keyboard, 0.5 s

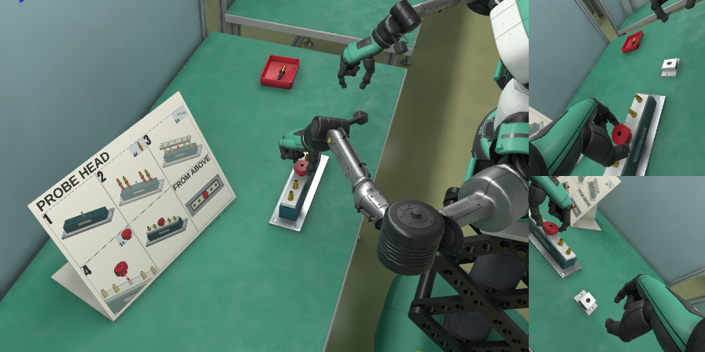R 238 893 1219, 0 100 0, -100 0 6, 19, tips 15 23 124, 15 71 126, 6 43 74, -10 41 66, -21 39 59. L 92 948 968, 0 100 -1, 54 0 -84, 21, tips 17 -22 124, 15 -71 125, 7 -45 63, -10 -43 56, -22 -42 51. Base. Camera 1036, 0 71 70, 100 0 0

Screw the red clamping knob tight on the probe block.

R> x1 L> z9 thumb 5 17 2 index -3 -20 3 middle 0 1 6 ring 0 1 4 little -1 0 3
